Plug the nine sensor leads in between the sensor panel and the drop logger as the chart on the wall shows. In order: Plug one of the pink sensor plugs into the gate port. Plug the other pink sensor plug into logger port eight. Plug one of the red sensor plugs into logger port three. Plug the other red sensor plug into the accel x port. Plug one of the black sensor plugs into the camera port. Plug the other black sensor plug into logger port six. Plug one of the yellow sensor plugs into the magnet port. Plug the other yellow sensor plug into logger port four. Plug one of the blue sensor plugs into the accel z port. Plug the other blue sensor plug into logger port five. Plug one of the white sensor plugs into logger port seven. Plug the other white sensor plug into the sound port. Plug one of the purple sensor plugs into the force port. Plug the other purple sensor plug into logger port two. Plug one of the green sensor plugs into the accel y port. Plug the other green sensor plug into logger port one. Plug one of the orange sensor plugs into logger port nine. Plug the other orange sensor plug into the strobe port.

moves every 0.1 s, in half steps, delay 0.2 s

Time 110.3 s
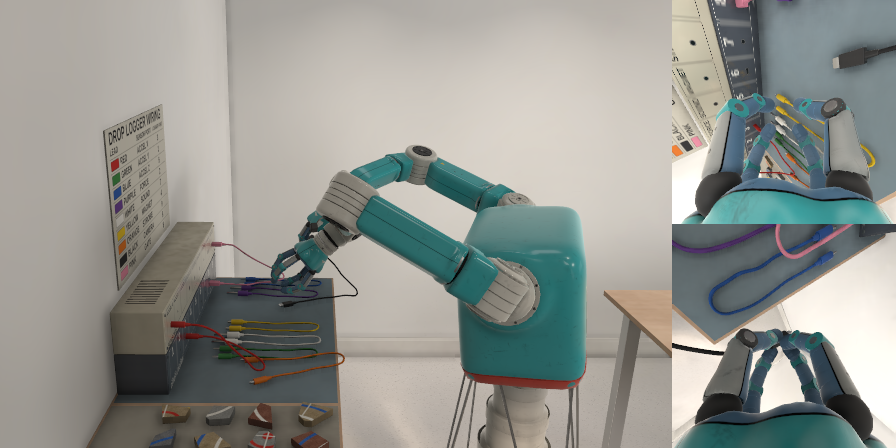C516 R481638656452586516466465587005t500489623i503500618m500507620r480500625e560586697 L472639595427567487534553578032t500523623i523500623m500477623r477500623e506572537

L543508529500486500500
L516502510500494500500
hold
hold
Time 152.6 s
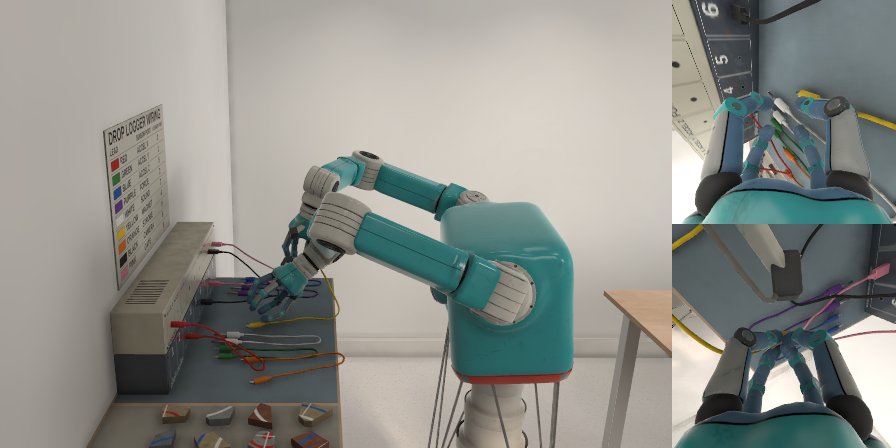C516 R476632618471595511461478589001t500489621i507500619m500503618r487500623e520587679 L457647577427565479524554581037t500525623i525500623m500475623r475500623e502579524

L499520498
L499512498
hold
Lt500501501
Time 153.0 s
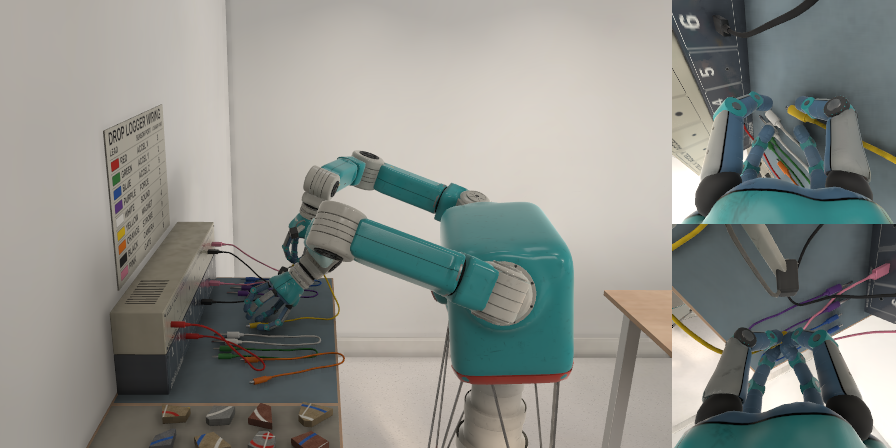C516 R476632618471595511461478589001t500489621i507500619m500503618r487500623e520587679 L455653578426564480525554580037t500525623i526500623m500474623r475500623e500583526

L500500500
hold
Lt500502501r499500501
L502502499
L503508500t500503501r498500501
L503514500t500497501i496500500m500504500r503500501
L504518499500500500500t500489500i488500500m500512500r511500500
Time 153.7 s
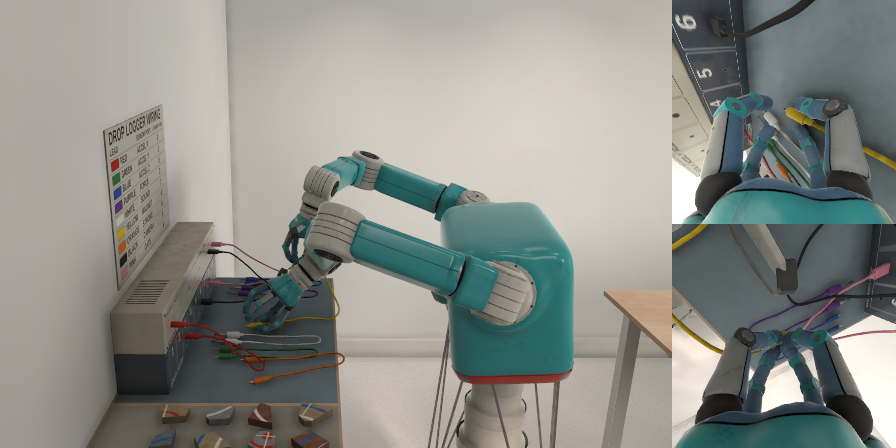C516 R476632618471595511461478589001t500489621i507500619m500503618r487500623e520587679 L455653578426564480525554580036t500524623i526500623m500474623r476500623e500583526

L503518497t500490501r510500501
Lt500492501i488500500m500512500r508500501
Lt500497497i492500495m500508495r506500496
R500498500 Lt500484488i476500482m500524482r524500482
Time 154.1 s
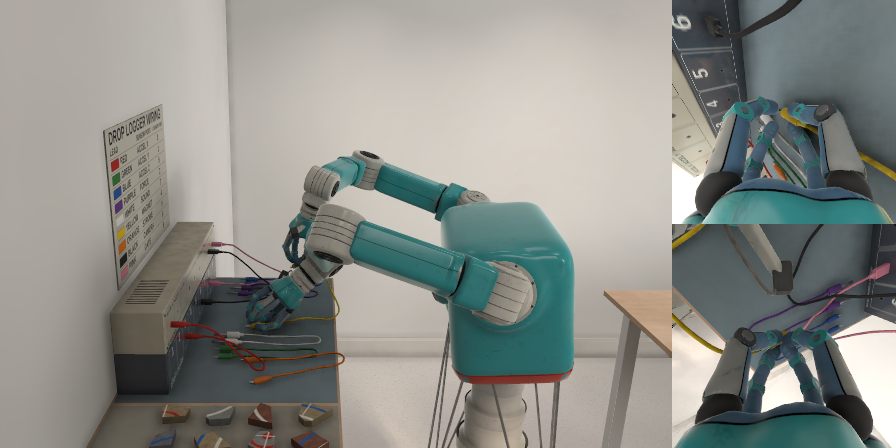C516 R476632618471595511461478589001t500489621i507500619m500503618r487500623e520587679 L455655578426564480525554580016t500514623i515500623m500485623r486500623e500584526

Lt500474477i467500466m500533466r536500464
Lt500472476i471500470m500529470r537500463
Li474500475m500527474
Lt500473478
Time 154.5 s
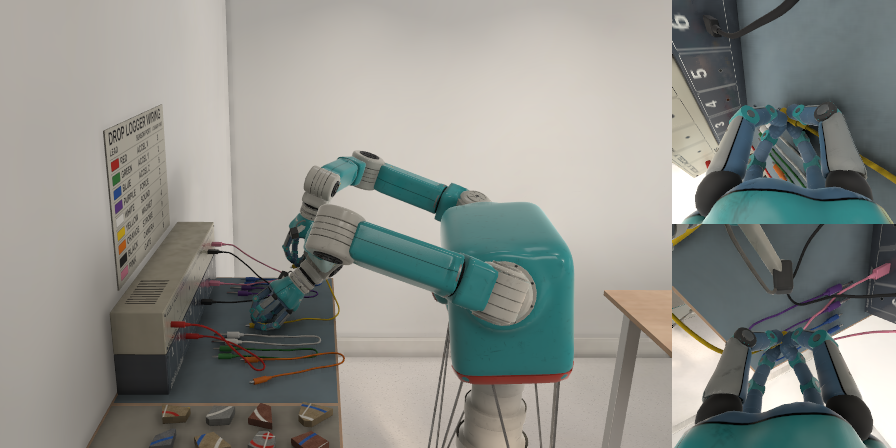C516 R476632618471595511461478589001t500489621i507500619m500503618r487500623e520587679 L455655578426564480525554580005t500513621i504500615m500495616r488500621e500584526

hold
hold
R471492503501494510500 L504492499
R443484507504486520500 L504474499
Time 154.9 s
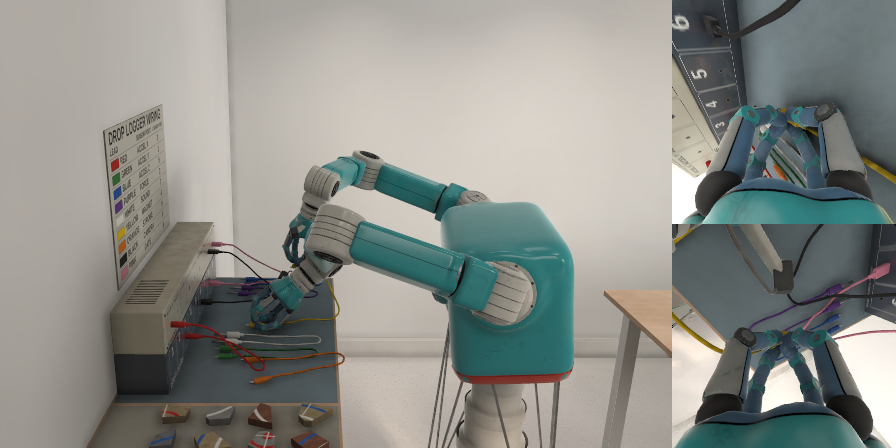C516 R476632618471595511461478589001t500489621i507500619m500503618r487500623e520587679 L455655578426564480525554580003t500511619i504500615m500495616r488500621e500584526

R428476508505482525500 L502446499501504502500t500477483i476500479m500525478r535500467
R427472504505482527500 L502428496500508500500t500482488i482500486m500519485r530500476
R425470493505482527500t500515491i484500489m500487490r525500483 L494418490500512497500t500487492i489500492m500512491r523500483
R425468477504482526500t500518488i480500485m500483486r529500478 L484418482502516496500t500491496i494500497m500507496r518500489
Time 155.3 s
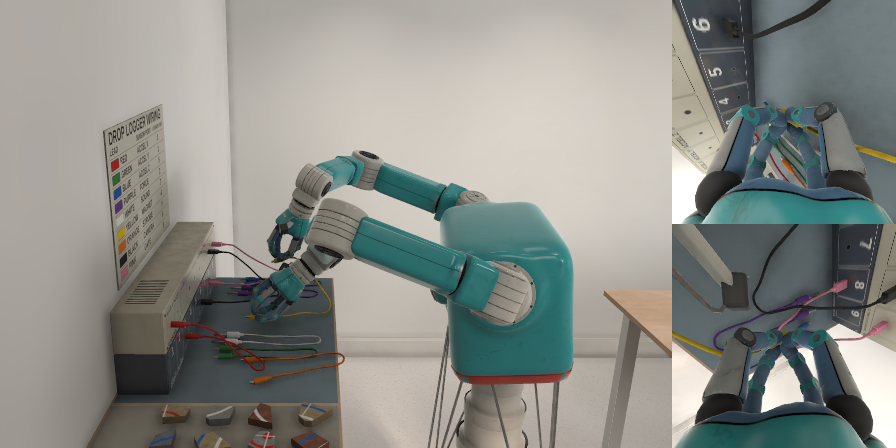C516 R463629619457590509456470584001t500489621i507500619m500503618r487500623e520586679 L455647578426564481527554580003t500511619i504500616m500495616r487500621e501581524

R426468456504482526500t500515491i484500489m500487490r525500483 L474430470500516497500t500491495i494500496
R425470440504482526500t500518488i480500485m500483486r529500478 L465442462500514497500i493500496m500508495
R423476434505482525500t500521485i476500481m500480482r533500473 L454458449500514497500e515488437
R426480434504482523500t500524482i473500476m500476477r536500468 L451474445500514497500e514496439
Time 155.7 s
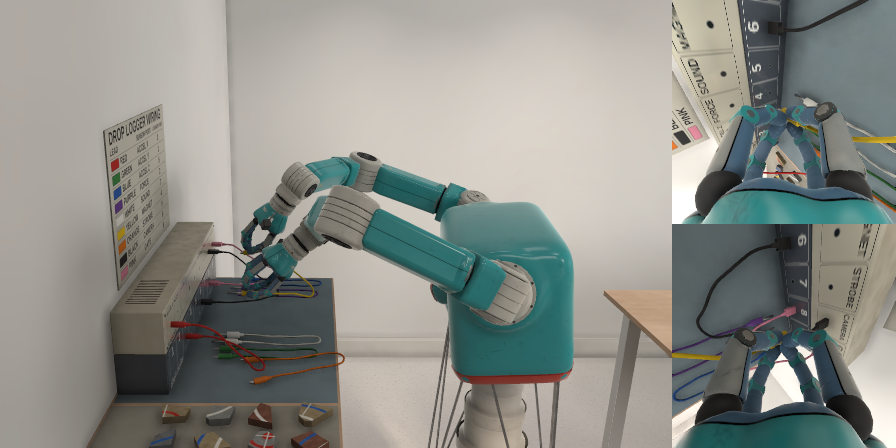C516 R446622612439579504451458577000t500489621i507500619m500503618r487500623e518586672 L451632573426566490537553576005t500512620i505500616m500494617r487500621e505572513

R445486447503486519500t500526479i470500472m500474473r538500463 L457496458500510497500
R464490467502492514500t500528475i468500467m500471468r541500457 L465520477500506500500
R484494485t500526478i470500471m500473472r539500461 L472556492
R498496494t500522484i475500480m500479481r534500471 L479580497
